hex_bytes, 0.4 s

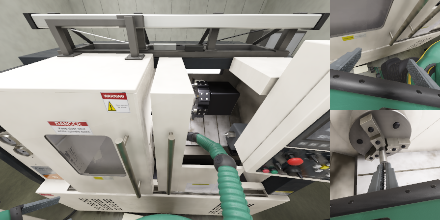R 48 788 643, -73 45 51, 1 -74 67, 7. L -379 537 80, 44 77 46, 82 -15 -55, 110. Base. Head 1 39. Camera 1929, 0 63 78, 100 0 0

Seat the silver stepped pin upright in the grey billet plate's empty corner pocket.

87F81D3EC8737535C8FFF803806801800800800000800800800800800
